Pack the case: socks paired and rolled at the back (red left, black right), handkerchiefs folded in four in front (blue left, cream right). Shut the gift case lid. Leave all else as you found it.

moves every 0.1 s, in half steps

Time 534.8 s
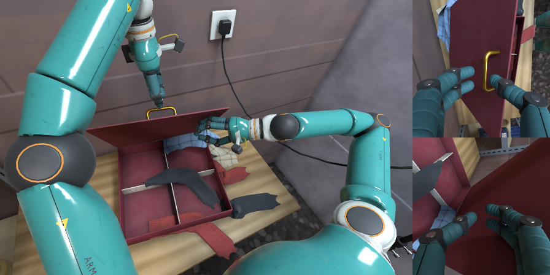C548 R507612354409538516462408506012t500485645i512514646m488514647e633598359 L478578352513599499529496404021t500520645i512482647m488482647e458557288

L455484447508476502500e434480430
L436492427510468502500
Rm500501500 L432490420512466502500
L434494424512466502500
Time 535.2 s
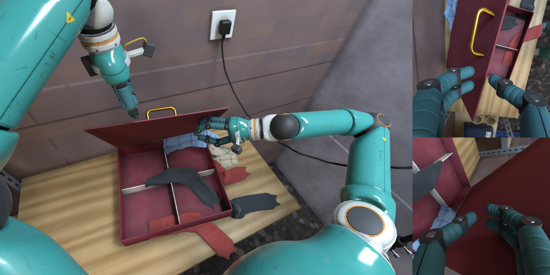C548 R507612354409538516463408506012t500485645i512514646m488514647e633598358 L464575336509599511551505414020t500519645i512482647m488482647e441555271

L438494429510468502500
L453496449506478502500
L480498480502490500500
hold
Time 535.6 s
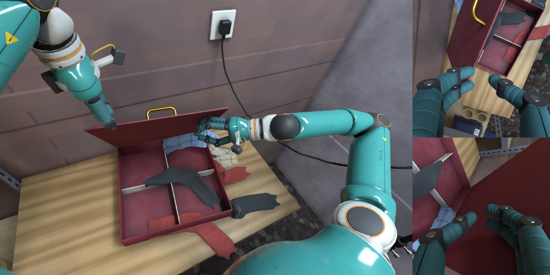C548 R507612354409538516463408506012t500485645i512514646m488514647e633598358 L456575328506598516562509422020t500519645i512482647m488482647e433557258

hold
R496492510 L498510500500494500500t500501500i500499500e500498492
R494484522 L494520498500488498500m500499500
R493480526 L494524498500484498500i500499500
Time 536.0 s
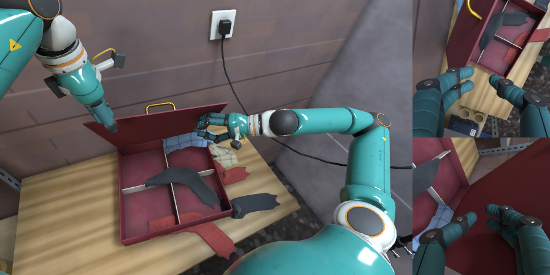C548 R506609357409538516462408506012t500485645i512514646m488514647e633597359 L456577327506598517567508426021t500520645i512482647m488482647e432557256

R493480526 L494526500502484498500t500501500i500499500m500498500
R493482526 L494524500502484498500i500499500
R491482528 L492524498500484496500t500501500i500498500
R489484530 L492524498500484496500t500501500i500499500
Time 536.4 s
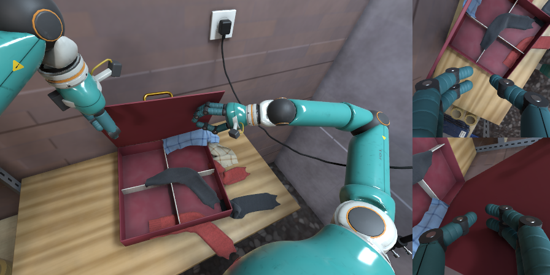C548 R505606362409538516462408506012t500485645i512514646m488514647e631596359 L455582327506598518575508434023t500521645i512481647m488480647e430559254

R489484530 L494524500502484498500t500501500i500499500m500499500
R491486530 L494524498502484498500t500501500i500499500
R493486530 L494526498502484498500t500501500m500499500
R493486530 L494524498500484498500t500501500i500499500
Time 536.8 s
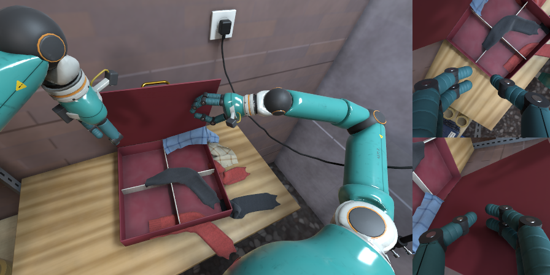C548 R502602369409538516462408506012t500485645i512514646m488514646e629596360 L453588327505598520583507445025t500522645i512479647m488479647e427562251

R491486528 L494522498500484496500t500501500i500499500m500499500e486518496
R491488528500502502500m500500501 L494524498502484496500t500501500i500499500
R491492528 L492526498502484498500t500502500i500499500m500498500
R491492528500500500500 L494526498500484498500t500501500i500499500
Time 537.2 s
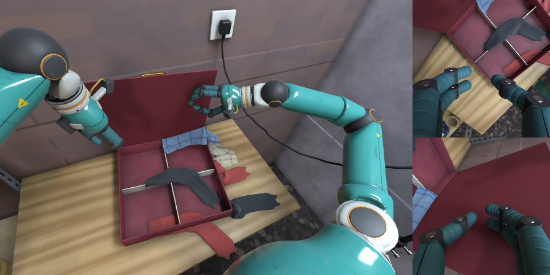C548 R501600375409538516463407507012t500485645i512514646m488514647e627596361 L452594327505598522589506455028t500523645i512478647m488478647e424565250

R491490530 L494526498500482498500t500502500i500498500m500498500
R487490538 L490536498502476496500
R485492542m500500499 L488546498504472496500t500502500i500498500m500498500e482526486
R487492538 L486548498502468496500i500498500e484528486
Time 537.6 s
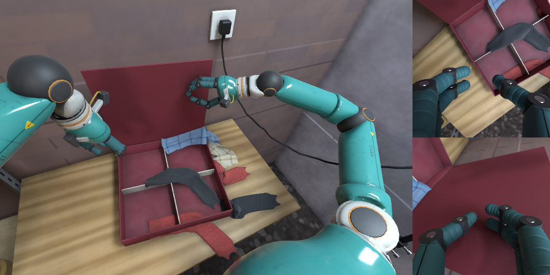C548 R498598382409538516463407507012t500485645i512514646m488514647e623597363 L450601326503597523595504470031t500525645i512477647m488476647e422569247

R489494532 L488548498502468494500t500502500i500497500m500498500
R491496526e486496504 L490546496502468494500t500502500i500498500
R494494522e492494502 L488544496502470496500
R496498512 L492528498502482498500
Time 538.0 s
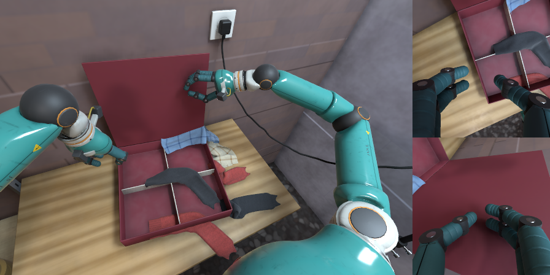C548 R496597389409538516463407507012t500485645i512514646m488514646e620597364 L447612325500597525600501496036t500527645i512474647m488475647e420573244

L498510500
hold
hold
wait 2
R498500506
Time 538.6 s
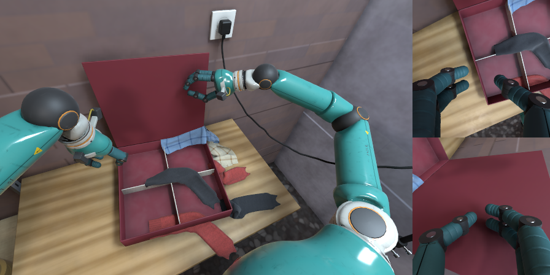C548 R496597389409538516463407507012t500485645i512514646m488514646e619597364 L447612326500597526600501496036t500527645i512474647m488475647e419573243

R496500510
R498500508
R500500504
hold
hold
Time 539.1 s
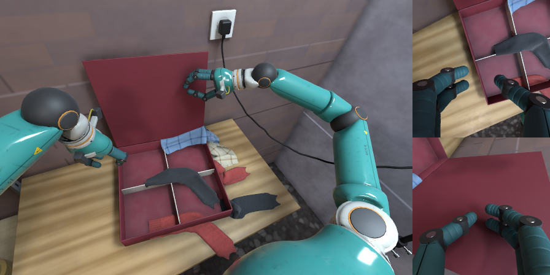C548 R496597390409538516463407507012t500485645i512514646m488514646e618597364 L447612326500597526600501496036t500527645i512474647m488475647e419573243

R498500506
R496500512
R498500510
hold
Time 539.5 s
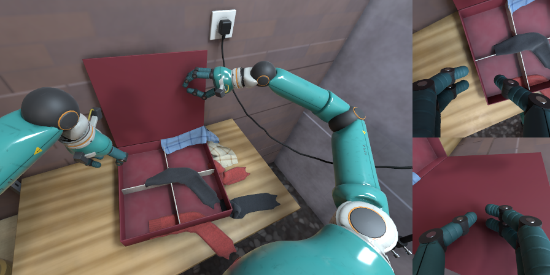C548 R495597392409538516463407507012t500485645i512514646m488514646e617598365 L447612326500597526600501496036t500527645i512474647m488475647e419573243

R500500500
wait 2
R498500504
R496500508
R498500510
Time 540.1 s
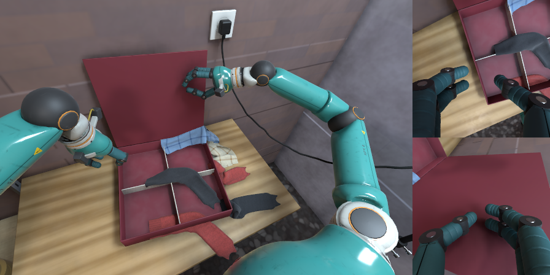C548 R495597392409538516463407506011t500485645i512514646m488512645e617598365 L447612325500597526600501496036t500527645i512474647m488475647e419573243

R498502508m500502501
hold
R500502506m500503502
hold
Rm500504502
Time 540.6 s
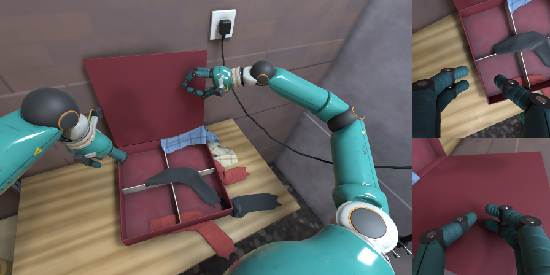C548 R495597393409538516463407506011t500485645i512514646m488512646e617598365 L447612325500597526600501496036t500527645i512474647m488475647e419573243

hold
R502504498m500505502
R504504488
R504504480
R507504476m500499499
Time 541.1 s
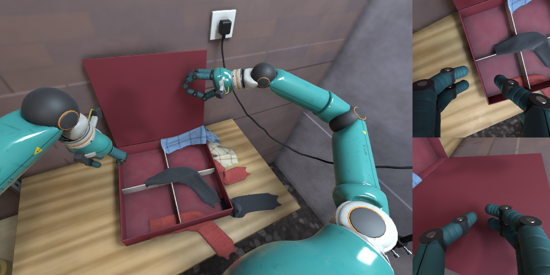C548 R495597390409538516463407507013t500485645i512514646m488516648e618598365 L447612326500597526600500496036t500527645i512474647m488475647e419573243

R504504484m500498499
R502502494m500498499
hold
hold
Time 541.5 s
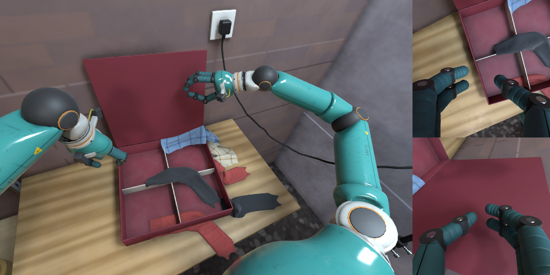C548 R496598388409538516463407507012t500485645i512514646m488515647e619598364 L447612326500597526600501496036t500527645i512474647m488475647e419573243

R504520486498508494500t500498500i500502500m500501500 L492534518504490500500t500499500
R507542470496516488500t500497500i500503500m500502500 L481568538506480500500i500501500
R507550464494520486500 L477584543508476500500
R507548464494520486500t500497500i500503500m500503500 L477584545508476502500m500501500e496518522
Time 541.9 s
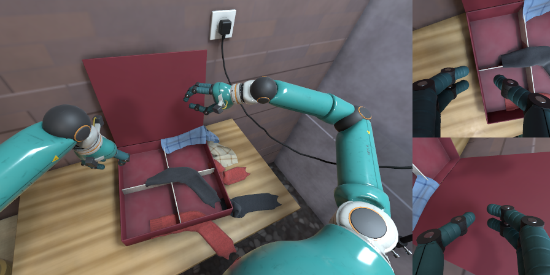C548 R497607382415546525457411514017t500482645i512516646m488516647e620596364 L443626333496595530599501511035t500526645i512475647m488475647e418577246

R509548464494520486500 L477584545508478502500t500499500i500501500e497516526
R509548464494520486500t500497500i500503500m500503500 L477580543510478502500
R509552464494520484500 L477582543510476500500t500499500i500501500
R505550464496518486500i500502500m500502500 L481578542508478500500
